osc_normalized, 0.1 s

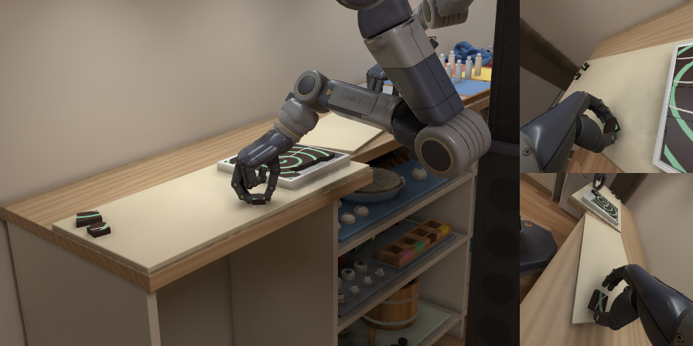R 484 -504 44, 1 1 -100, 24 97 1, 48, tips 15 16 125, 23 78 126, 6 78 125, -10 40 66, -21 39 59. L 330 203 28, 2 2 -100, -65 -76 -3, 22, tips 15 -27 124, 23 -64 126, 7 -64 126, -10 -40 60, -21 -40 54. Base. Camera -543 1140 532, 64 -69 -34, -74 -67 -4

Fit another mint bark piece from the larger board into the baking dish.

[0.000, 0.000, 0.000, 0.000, 0.000, 0.000, 0.00, 0.000, 0.000, 0.000, 0.000, 0.000, 0.000, 0.000, 0.000, 0.000, 0.000, 0.000, 0.000, 0.000, 0.000, 0.000, 0.000, 0.000, 0.006, 0.000, 0.000, 0.000, 0.85, 0.000, 0.000, 0.000, 0.000, 0.000, 0.000, 0.000, 0.000, 0.000, 0.000, 0.000, 0.000, 0.000, 0.000, 0.000, 0.000, 0.000, 0.000]
